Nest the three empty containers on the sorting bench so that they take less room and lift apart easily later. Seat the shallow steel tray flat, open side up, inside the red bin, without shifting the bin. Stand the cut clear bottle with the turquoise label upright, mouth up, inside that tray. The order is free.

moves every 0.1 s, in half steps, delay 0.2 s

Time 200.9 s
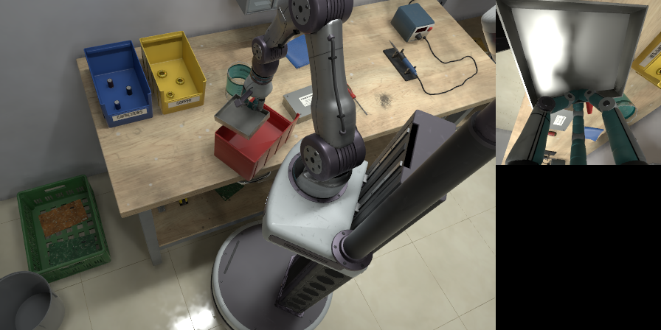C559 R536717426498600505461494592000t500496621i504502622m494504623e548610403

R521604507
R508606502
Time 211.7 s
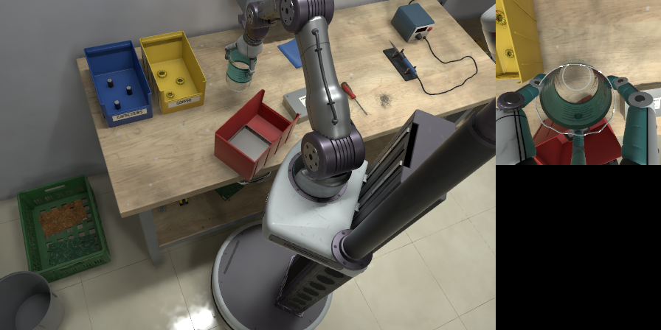C559 R526714469491597524598513484080t500450623i539522623m461522623e546622414

hold
hold
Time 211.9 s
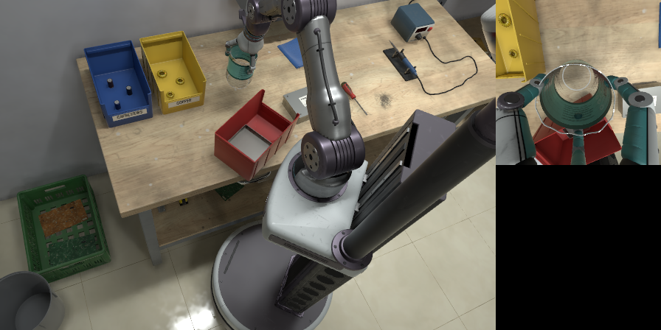C559 R526713469491597524598513484080t500450623i539522623m461522623e546621414

hold
R500472498
R501442496m521486495
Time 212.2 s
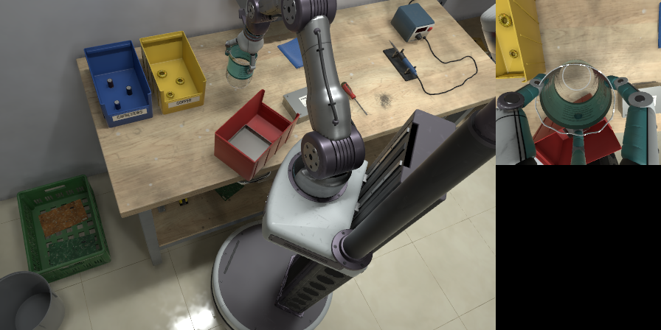C559 R526713469491597524598513484080t500450623i539522623m461522623e546621414

R504418489500498500500m521486495
R508412473m521486495
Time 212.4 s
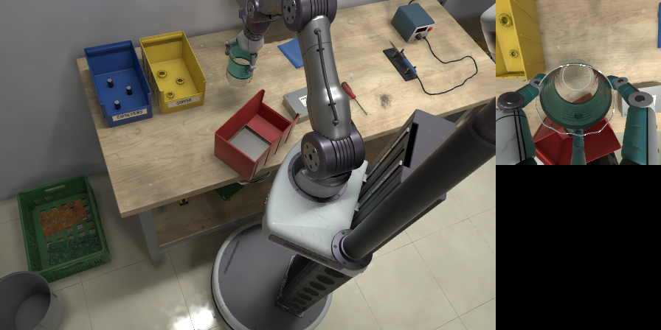C559 R526709469491597524598513484080t500450623i539522623m461522623e546618411

R517430440498498500500m521486496
R523456411496498499500m521486496
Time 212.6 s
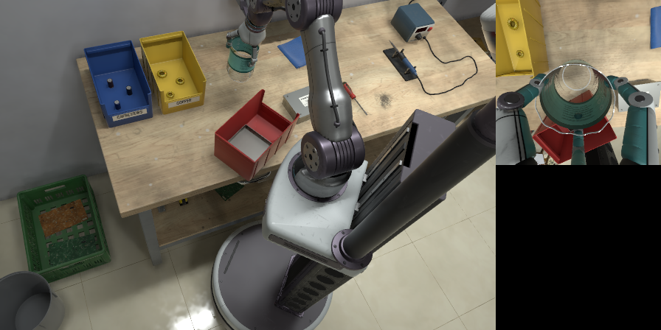C559 R526700467491597524598513485080t500450623i539522623m461522623e548613407

R526478397495496497500m521486496
R527492391495494497500m521486496
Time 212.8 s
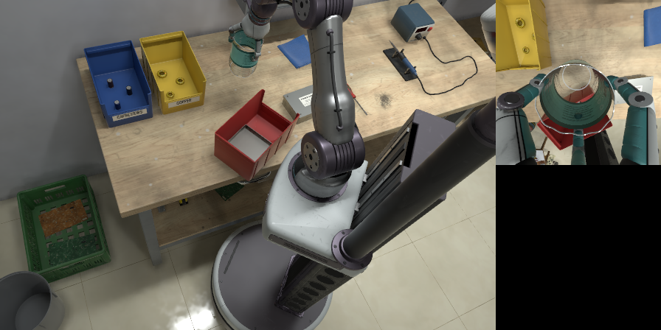C559 R528693460491597523598512486080t500450623i539522623m461522623e551606399

R529502392495494497500m521486496
R527512393493496496500m521486496
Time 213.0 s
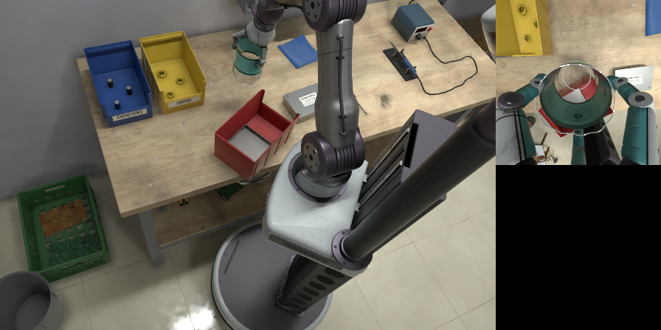C559 R531691449491597522599512487080t500450623i539522623m461522623e553601391

R526532399493494496500m521486496
R523554413495494497500m521486496
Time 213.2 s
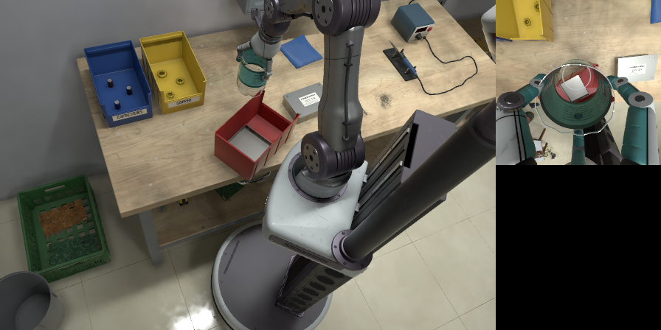C559 R534692437492598520599511489080t500450623i539522623m461522623e555598384

R515580440496496499500i480487497m521486496
R505600468m521485496
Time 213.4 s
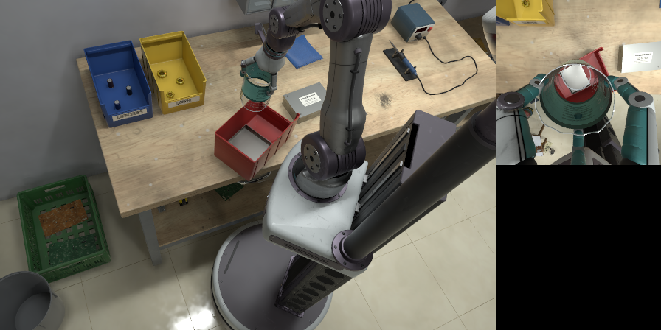C559 R536696426492598518599510492080t500450623i539522623m461522623e556597382

R500604490i480487497m520485496
R500594498i480487496m520485495
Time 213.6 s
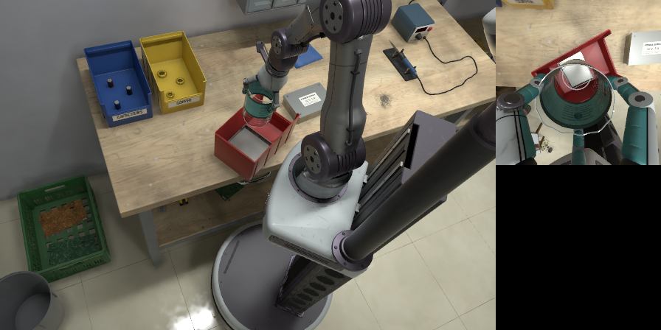C559 R538705421492598517599510492080t500450623i539522623m461522623e552600389

R500572500i480487496m520485495
R500550498i480487496m520485495
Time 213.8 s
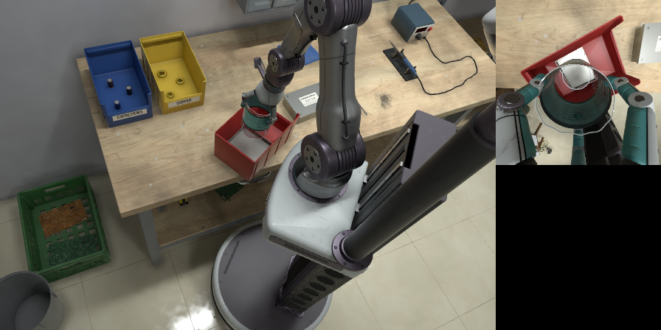C559 R538716420492598517599509492080t500450623i539522623m462522623e548607398

R500524498500498500500i480487496m520485496
Ri480487496m520485496
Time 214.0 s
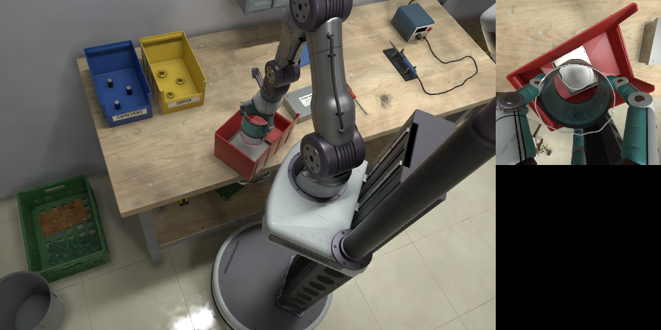C559 R538723420492598517599509492080t500450623i539522623m462522623e545611404

R500500500500500500500i480487496m520485496
Ri480487496m520485496
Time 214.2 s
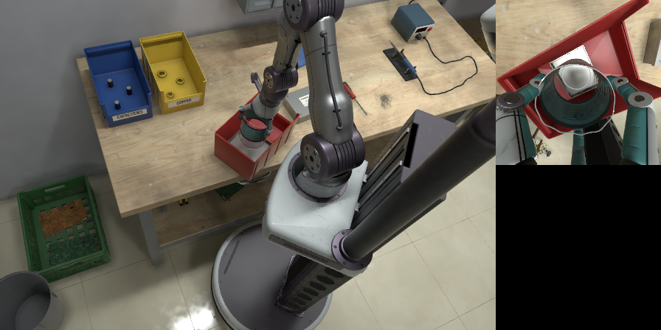C559 R538725420492598516599509493080t500449623i539522623m462522623e545612404

Ri480487496m520485496
R500510498i480487496m520485496
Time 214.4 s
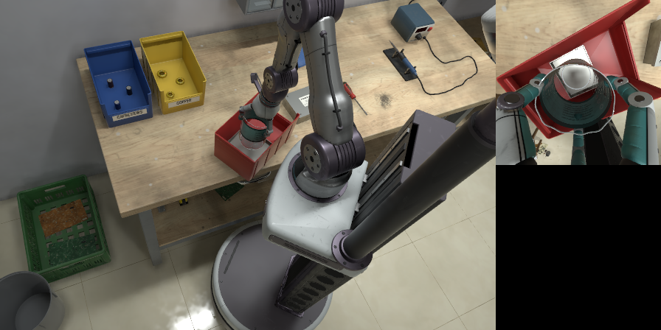C559 R538725420492598516599509493080t500449623i539522623m462522623e545612404

R501522496i480487496m520485496
R501530496i480487496m519485496
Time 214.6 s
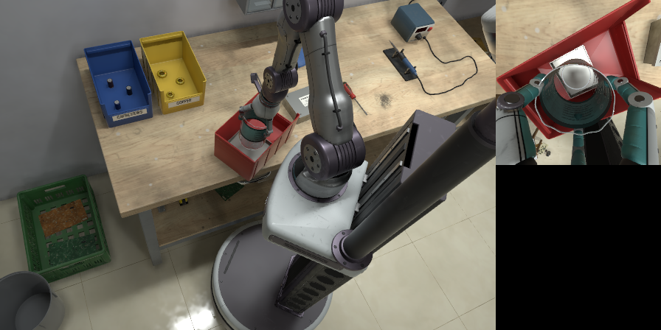C559 R538726420492598516599509493080t500449623i539522623m462522623e544613405

R500530498i480487496m519485496
R500528500i480487496m519485496
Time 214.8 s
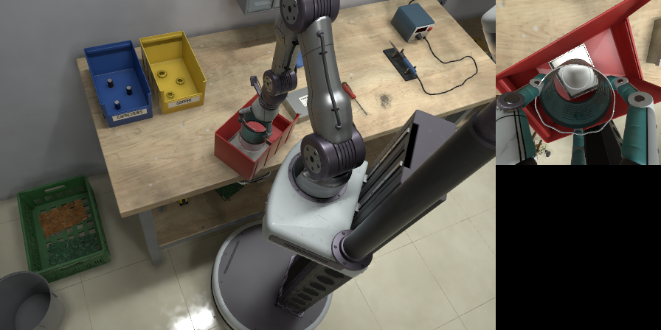C559 R538729419492598516599509493080t500449623i539522623m462522623e543616408

R500524500502500500500i480487496m519485496
R500514500i480487496m519484496
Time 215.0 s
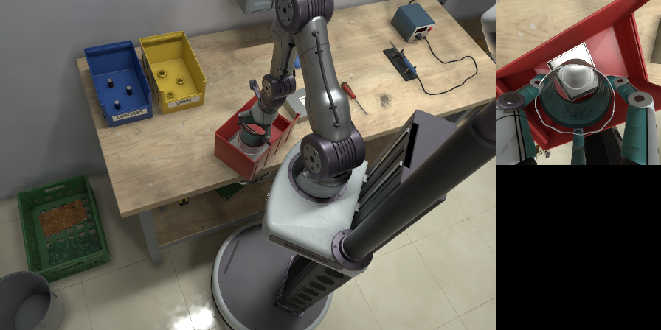C559 R538732419492598516599509493080t500449623i539522623m462522623e542619410

Ri481487496m519484496
R502504500i481487497m519484496
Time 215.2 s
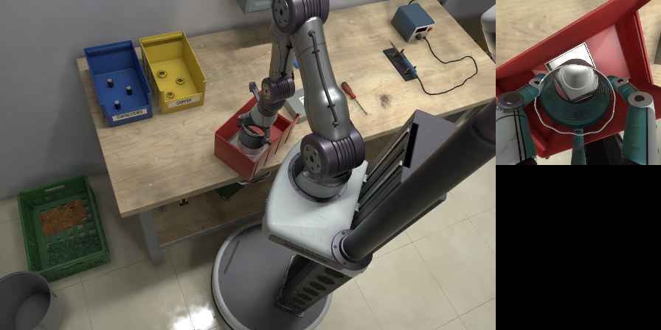C559 R538733419492598517599509493080t500449623i538522623m462522623e541620411

Ri481487497m519484496
Rt500509501i485490498m515488498
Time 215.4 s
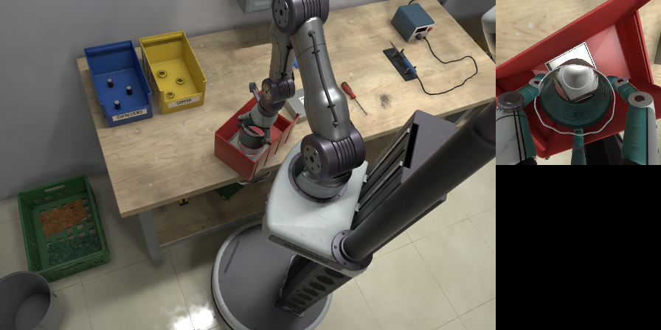C559 R538733419492598517599510493080t500449623i538522623m462522623e541620411

R498504502t500503501i495496500m505496500
R495502503500498500500t500499500i501501500m499501500
R493502505t500497500i503501500m497502500
R493498505500498500500t500496500i504502500m496502500
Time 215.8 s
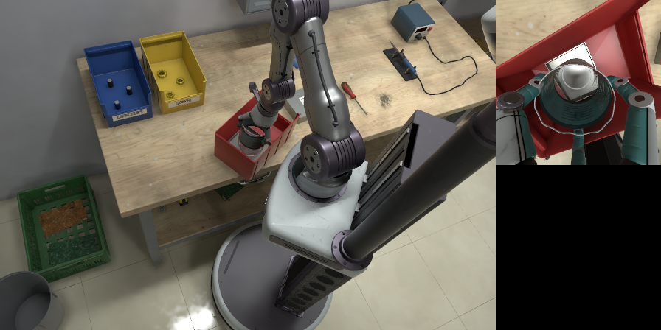C559 R538734419492598517599510493082t500448624i539523623m461522623e541620411

R496482501t500487499i514508500m486508500
R498462500
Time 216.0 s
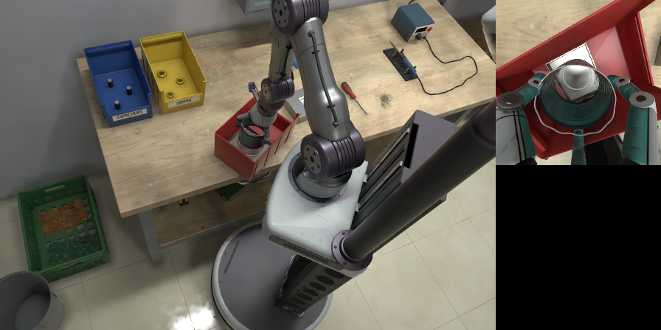C559 R537734420492598517599510494086t500446623i541524623m459524623e541620411

R500442500t500496500i509505500m491505500
R500424500t500502500
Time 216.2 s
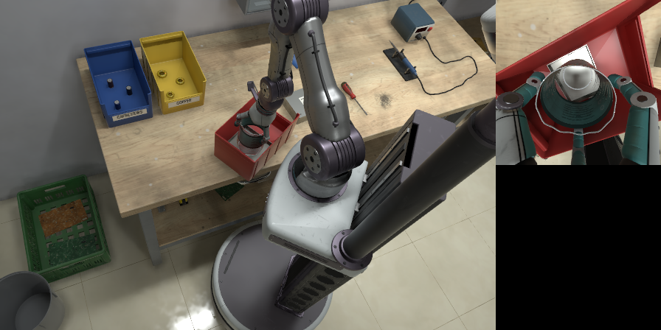C559 R536731420492598517599509494100t500440623i548528624m453527624e542617408

R501410496
R504404493i499500500
